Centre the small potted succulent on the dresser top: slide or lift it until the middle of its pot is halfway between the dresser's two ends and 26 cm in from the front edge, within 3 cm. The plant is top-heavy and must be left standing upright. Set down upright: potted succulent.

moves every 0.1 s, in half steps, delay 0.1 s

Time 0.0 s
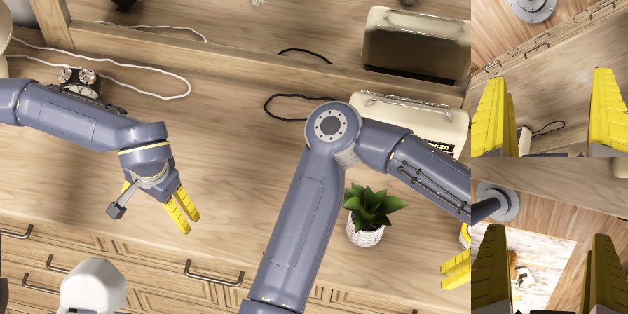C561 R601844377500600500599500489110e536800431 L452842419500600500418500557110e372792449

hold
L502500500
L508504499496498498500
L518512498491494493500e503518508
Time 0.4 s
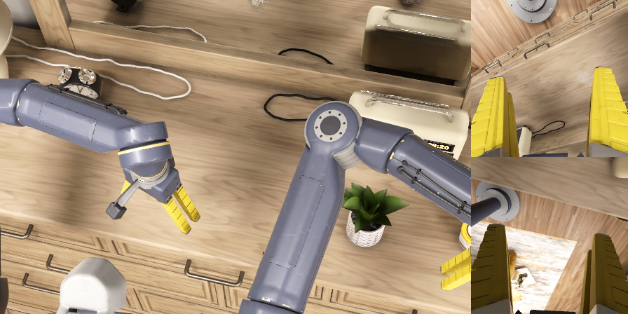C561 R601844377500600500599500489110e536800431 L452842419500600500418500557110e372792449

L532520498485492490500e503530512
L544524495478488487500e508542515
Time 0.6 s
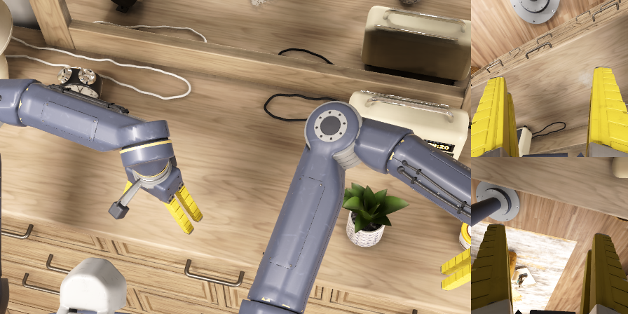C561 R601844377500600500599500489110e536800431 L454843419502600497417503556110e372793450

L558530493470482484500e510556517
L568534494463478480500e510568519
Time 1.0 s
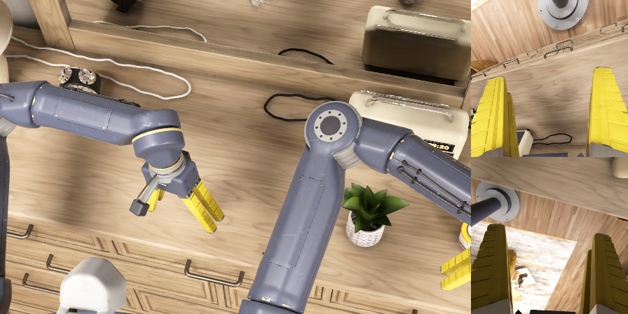C561 R601844377500600500599500489110e536800431 L465849417514597478412522543110e375804453

L595534499447460474500e512600515
L599532504443456477500e511606511
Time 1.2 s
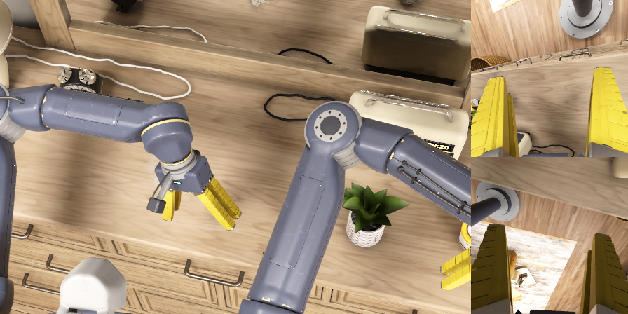C561 R601844377500600500599500489110e536800431 L474853416524590465410535528110e377813455

L602530512441452477500e513610507
L601530522437450479500e512612501
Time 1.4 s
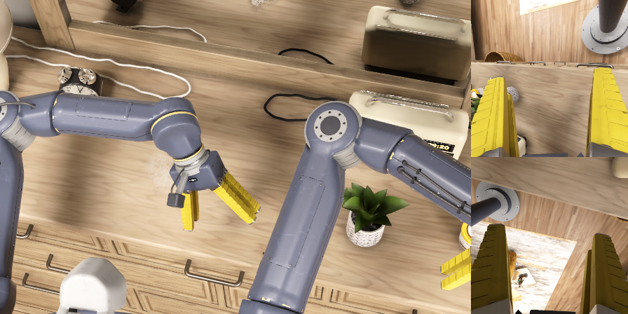C561 R601844378500600500599500489110e536800431 L484856417537580452411545506110e378823456

L597532535435448482500e509614495
L592536545436446484500e509612489
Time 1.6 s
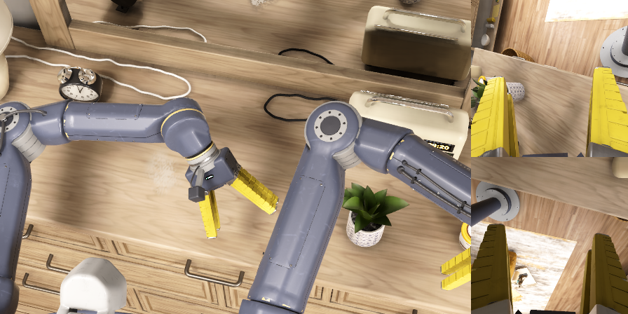C561 R601844377500600500599500489110e536800431 L495859418550565444415549480110e380834456

L585538552438446487500e508606485
L573542558441448491500e508600481
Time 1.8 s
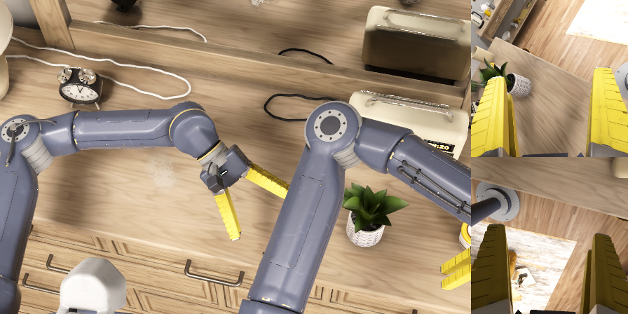C561 R601844378500600500599500489110e536800431 L505862422564549441423545454110e382845456

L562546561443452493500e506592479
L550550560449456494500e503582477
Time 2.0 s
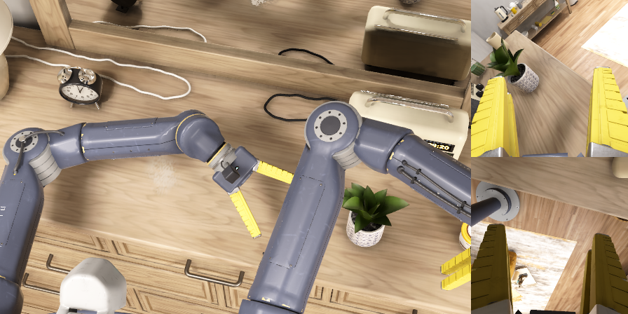C561 R601844377500600500599500489110e536800431 L513867428575535444434534433110e383855454

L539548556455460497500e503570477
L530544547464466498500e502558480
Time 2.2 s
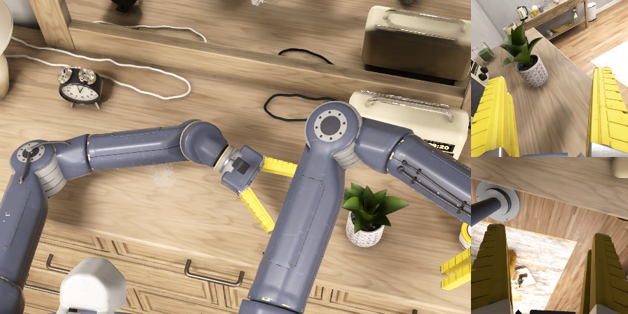C561 R601844378500600500599500489110e536800431 L518872434584524451446520418110e384863452

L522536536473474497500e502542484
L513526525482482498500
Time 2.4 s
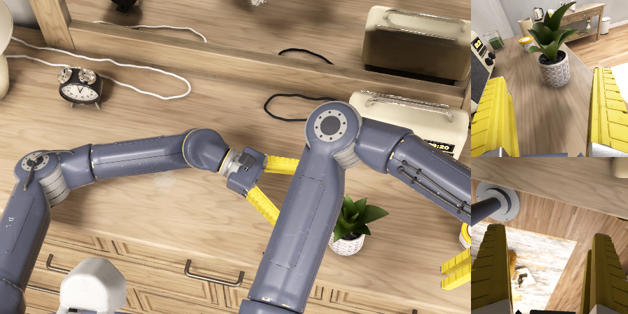C561 R601844378500600500599500489110e536800431 L522876439589518458456508410110e384869449

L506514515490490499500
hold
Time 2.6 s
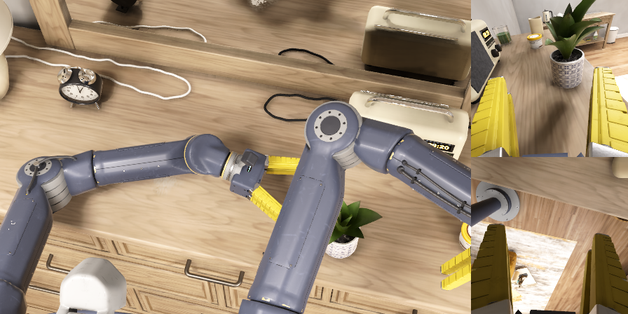C561 R601844378500600500599500489110e536800431 L524879442592515463462502407110e384872448

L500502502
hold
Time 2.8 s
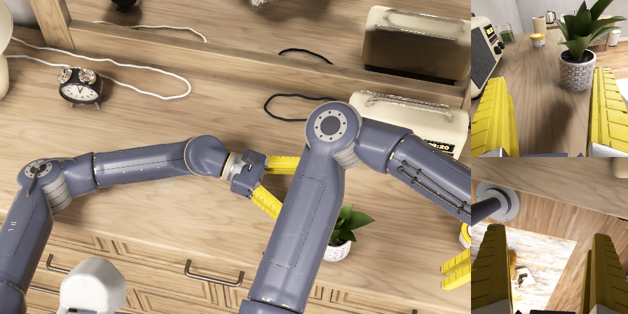C561 R601844377500600500599500489110e536800431 L524880442592514464464500407110e384873448

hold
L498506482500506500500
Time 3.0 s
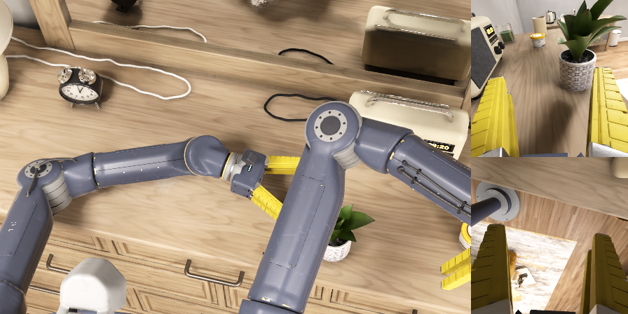C561 R601844377500600500599500489110e536800431 L524880442592514464464500407110e384873448

L497512462498514500500
L506516447498526500500
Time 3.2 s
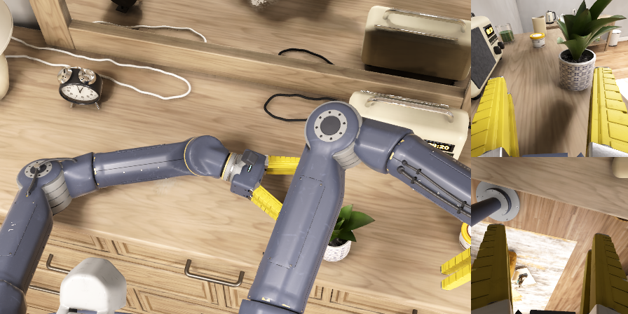C561 R601844377500600500599500489110e536800431 L524880441592514463463500407110e384874448

L520514445500530500500
L541516441500524500500
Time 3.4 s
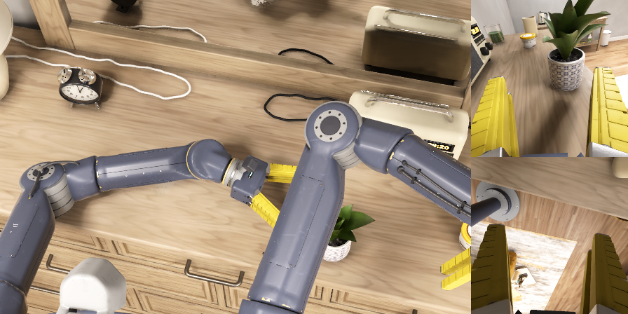C561 R601844377500600500599500489110e536800431 L524882436589514456455500411110e387876447

L555516441500512500500
L558514449
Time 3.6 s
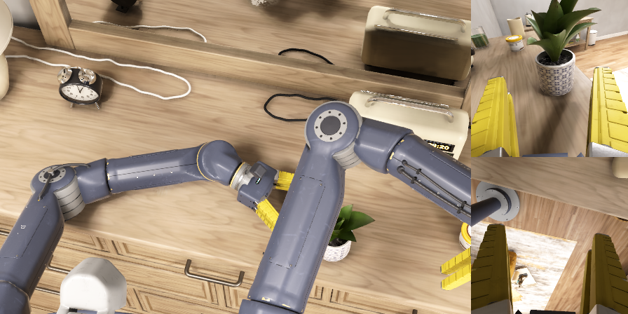C561 R601844378500600500599500489110e536800431 L527884430584514448447500415110e393877445

L552510462
L541508473
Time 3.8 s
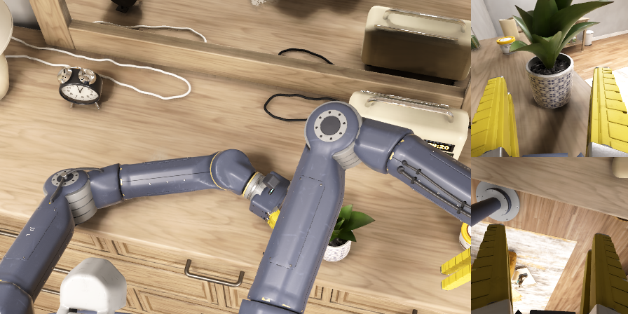C561 R601844377500600500599500489110e536800431 L534885424583513446446500416110e399878444

L530506480
L515504492
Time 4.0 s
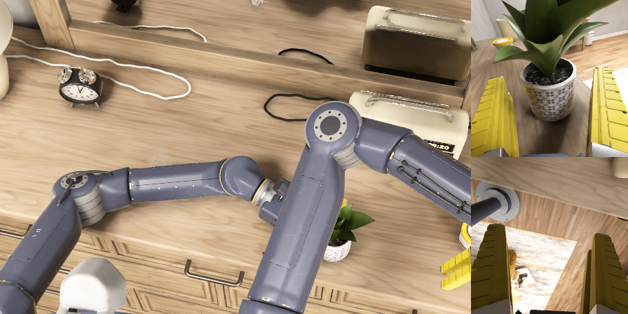C561 R601844377500600500599500489110e536800431 L538886421583514446445500416110e403879442

hold
hold
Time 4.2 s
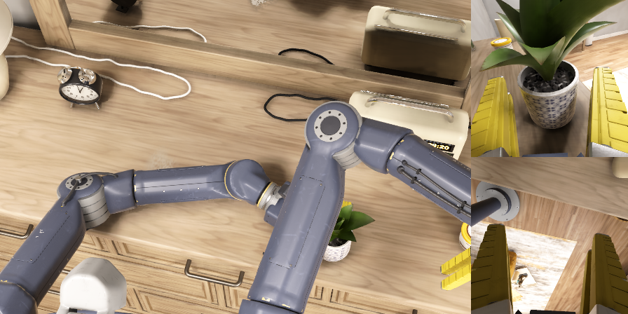C561 R601844377500600500599500489110e536800431 L540886420583514446446500416110e405879442

hold
L500500500500500500460
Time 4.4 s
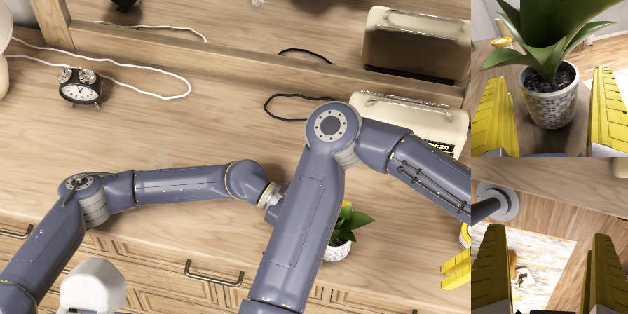C561 R601844377500600500599500489110e536800431 L540886420583514446446500416110e405879442

L500500500500500500460
L500500500500500500460
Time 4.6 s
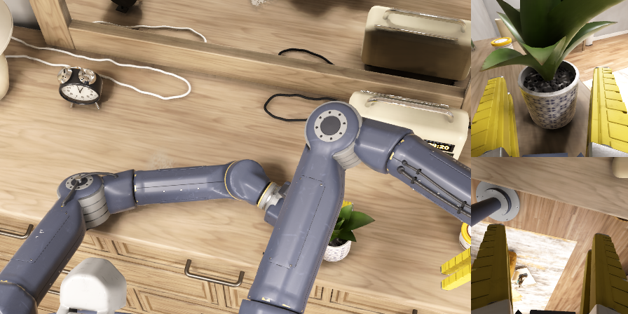C561 R601844377500600500599500489110e536800431 L540886420583514446446500416110e405879442

hold
L500500500500500500464
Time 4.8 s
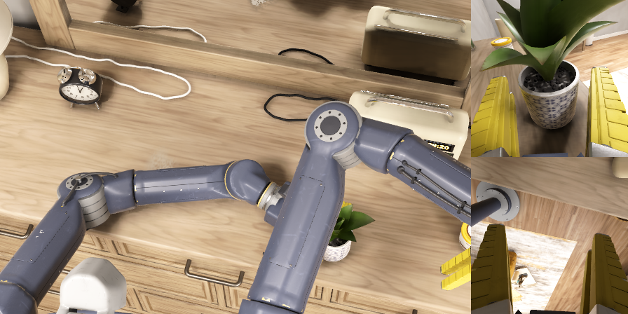C561 R601844377500600500599500489110e536800431 L540886420583514446446500416101e405879442

hold
hold
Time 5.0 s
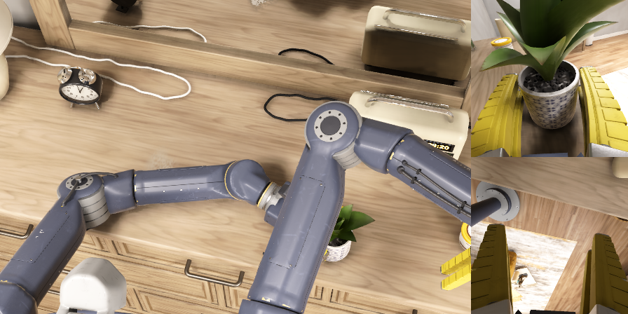C561 R601844377500600500599500489110e536800431 L540886420583514446446500416077e405879442

hold
L500492500
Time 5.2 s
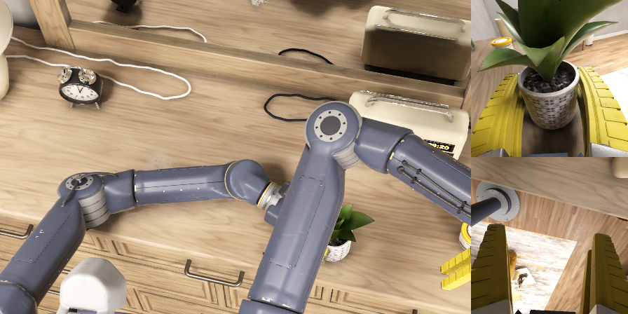C561 R601844377500600500599500489110e536800431 L540886420583514446446500416076e405879442

L500478500
L500462500
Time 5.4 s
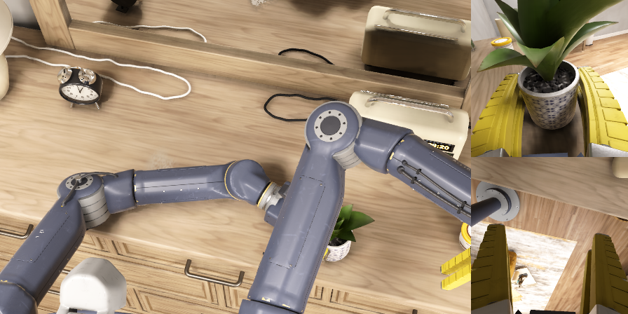C561 R601844377500600500599500489110e536800431 L540886420583514446446500416076e405879442

L500454500
L500462500
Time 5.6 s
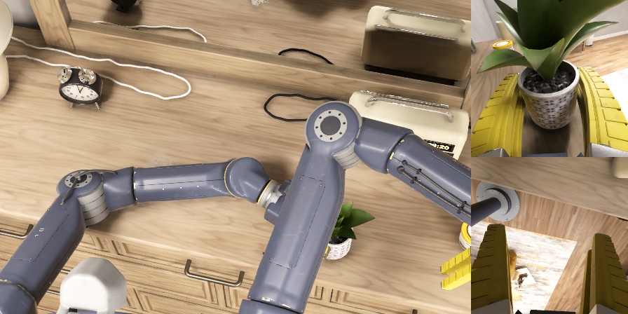C561 R601844377500600500599500489110e536800431 L540883420583514446446500416075e405877443

L500480500
L500494500
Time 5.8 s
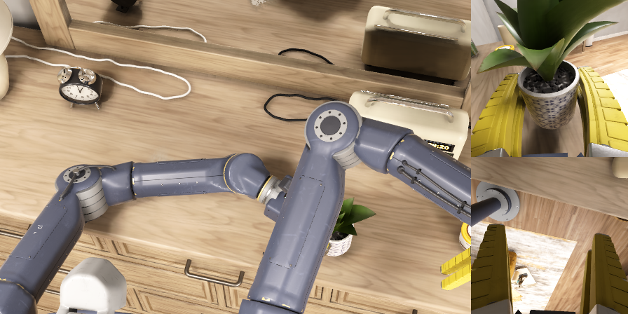C561 R601844378500600500599500489110e536800431 L540878420583514446446500416075e405874444

hold
hold
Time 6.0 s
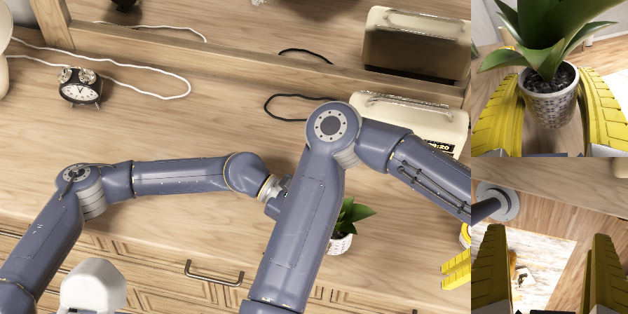C561 R601844378500600500599500489110e536800431 L540878420583514446446500416075e405873444

L489498511500496500500
L479496525500492500500
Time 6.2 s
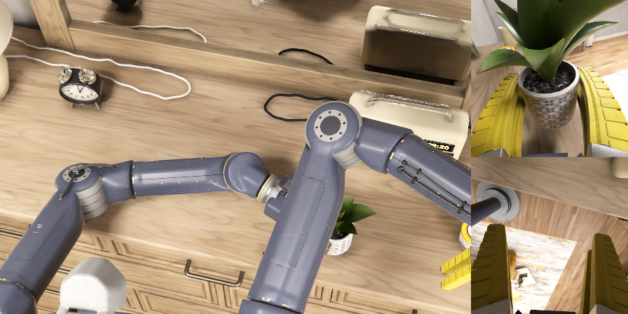C561 R601844377500600500599500489110e536800431 L540878420583514446446500416075e405874444

L463496543500488500500
L454494554500484500500
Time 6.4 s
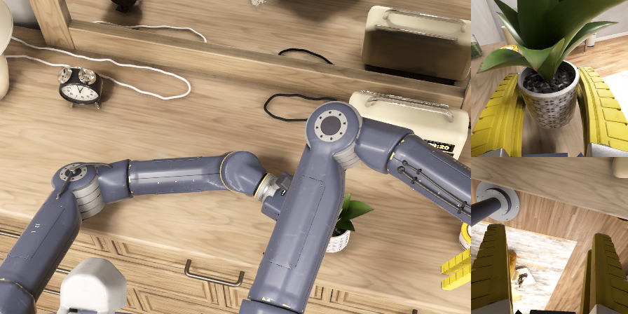C561 R601844377500600500599500489110e536800431 L538878422585514449448500414075e402873445

L442494567500480500500
L434494574500478500500
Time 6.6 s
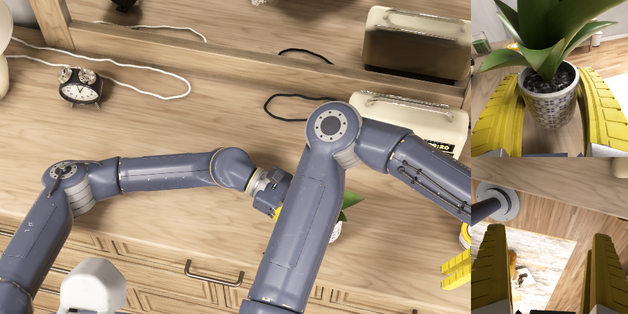C561 R601844377500600500599500489110e536800431 L534877428587514454453500412075e396873447

L431494579500476500500e415482512
L431494579500476500500
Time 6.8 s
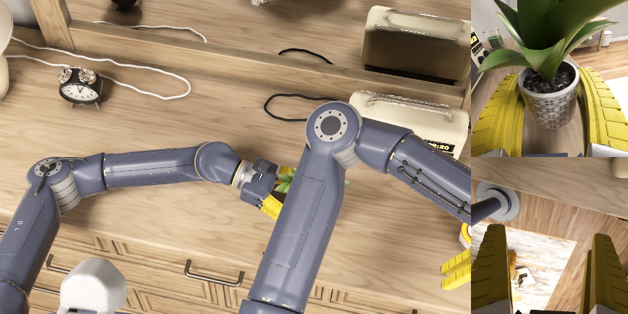C561 R601844377500600500599500489110e536800431 L527877436591514461461500408075e388872448

L431496581500476500500
L431500581500474500500
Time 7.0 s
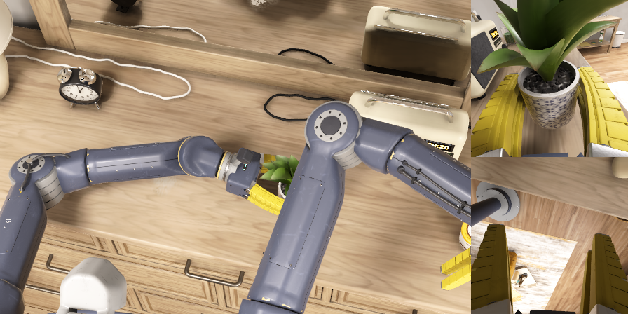C561 R601844377500600500599500489110e536800431 L520876444594514469469500405075e379870449

L431500579500474500500
L433502577500476500500
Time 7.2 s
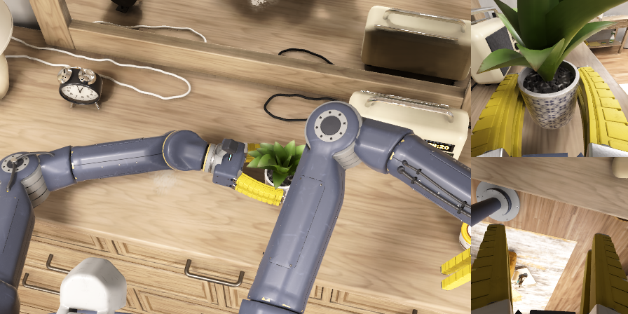C561 R601844378500600500599500489110e536800431 L513876453597514478478500402075e371869450

L438504572500478500500
L443506565500480500500
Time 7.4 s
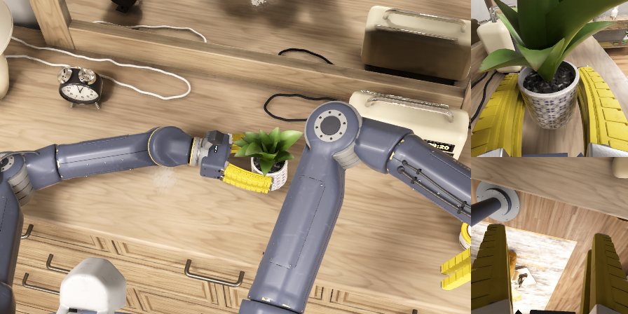C561 R601844377500600500599500489110e536800431 L506876461598514487487500401075e364867449

L451510558500482500500
L456514552500484500500
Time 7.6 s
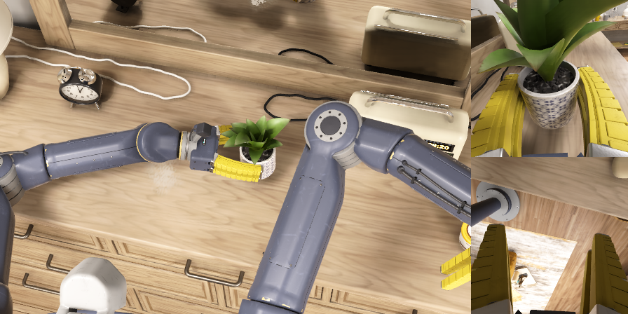C561 R601844378500600500599500489110e536800431 L500877468599514494494500400075e358867449

L463520543500486500500
L470526534500488500500
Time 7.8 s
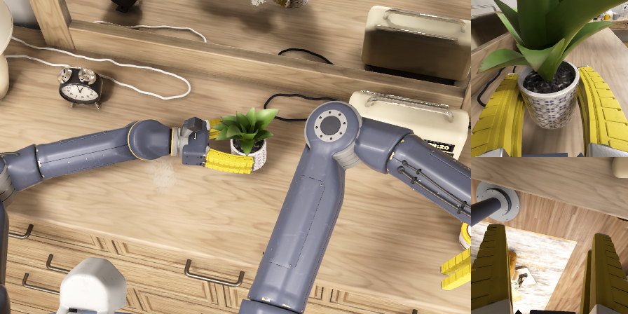C561 R601844378500600500599500489110e536800431 L495878474599514500500500400075e355868448

L481530522500492500500
L489530511
